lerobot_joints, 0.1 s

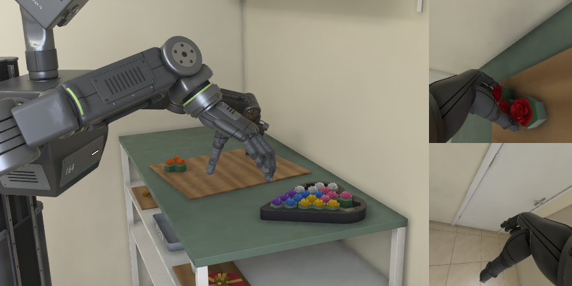R joints 113 57 -91 112 -102 81 -124, 524 -218 308, 0 0 -100, 100 0 0, 81, tips 13 -10 103, 18 89 104, 3 89 105, -11 90 102, -24 88 86. L joints 64 70 -88 26 69 -49 39, 357 815 32, -28 9 -96, -32 -95 1, 46, tips 13 2 106, 13 -77 107, 6 -37 55, -8 -33 49, -18 -33 44. Torso joints 685. Base. Camera 699 -1039 603, -24 93 -28, 97 24 -4
{"right_j1.pos": 112.8, "right_j2.pos": 57.2, "right_j3.pos": -91.4, "right_j4.pos": 112.1, "right_j5.pos": -102.3, "right_j6.pos": 80.6, "right_j7.pos": -124.1, "right_grip.pos": 100, "right_thumb_x.pos": 12.5, "right_thumb_y.pos": -10.3, "right_thumb_z.pos": 103.3, "right_index_x.pos": 17.7, "right_index_y.pos": 89.0, "right_index_z.pos": 104.3, "right_middle_x.pos": 3.3, "right_middle_y.pos": 89.5, "right_middle_z.pos": 105.3, "right_ring_x.pos": -10.5, "right_ring_y.pos": 89.9, "right_ring_z.pos": 102.2, "right_little_x.pos": -23.7, "right_little_y.pos": 87.8, "right_little_z.pos": 85.8, "left_j1.pos": 63.9, "left_j2.pos": 69.9, "left_j3.pos": -88.4, "left_j4.pos": 26.2, "left_j5.pos": 69.4, "left_j6.pos": -48.6, "left_j7.pos": 38.6, "left_grip.pos": 57, "left_thumb_x.pos": 12.5, "left_thumb_y.pos": 1.7, "left_thumb_z.pos": 105.6, "left_index_x.pos": 13.3, "left_index_y.pos": -77.3, "left_index_z.pos": 107.0, "left_middle_x.pos": 5.5, "left_middle_y.pos": -36.9, "left_middle_z.pos": 54.7, "left_ring_x.pos": -8.2, "left_ring_y.pos": -33.4, "left_ring_z.pos": 49.4, "left_little_x.pos": -17.6, "left_little_y.pos": -33.1, "left_little_z.pos": 44.4, "t1.pos": 685.0, "forward.pos": 0.0, "left.pos": 0.0, "turn_left.pos": 0.0}

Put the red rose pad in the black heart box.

{"right_j1.pos": 112.8, "right_j2.pos": 57.3, "right_j3.pos": -91.4, "right_j4.pos": 112.2, "right_j5.pos": -102.3, "right_j6.pos": 80.6, "right_j7.pos": -124.1, "right_grip.pos": 100, "right_thumb_x.pos": 12.5, "right_thumb_y.pos": -10.3, "right_thumb_z.pos": 103.3, "right_index_x.pos": 17.8, "right_index_y.pos": 89.0, "right_index_z.pos": 104.3, "right_middle_x.pos": 3.3, "right_middle_y.pos": 89.5, "right_middle_z.pos": 105.3, "right_ring_x.pos": -10.6, "right_ring_y.pos": 89.9, "right_ring_z.pos": 102.2, "right_little_x.pos": -23.7, "right_little_y.pos": 87.8, "right_little_z.pos": 85.8, "left_j1.pos": 65.9, "left_j2.pos": 73.1, "left_j3.pos": -88.8, "left_j4.pos": 31.6, "left_j5.pos": 66.9, "left_j6.pos": -50.4, "left_j7.pos": 40.7, "left_grip.pos": 39, "left_thumb_x.pos": 13.4, "left_thumb_y.pos": -15.1, "left_thumb_z.pos": 107.4, "left_index_x.pos": 13.8, "left_index_y.pos": -62.0, "left_index_z.pos": 107.9, "left_middle_x.pos": 5.5, "left_middle_y.pos": -37.4, "left_middle_z.pos": 53.1, "left_ring_x.pos": -8.2, "left_ring_y.pos": -33.4, "left_ring_z.pos": 48.7, "left_little_x.pos": -17.4, "left_little_y.pos": -33.6, "left_little_z.pos": 43.7, "t1.pos": 685.1, "forward.pos": 0.0, "left.pos": 0.0, "turn_left.pos": 0.0}
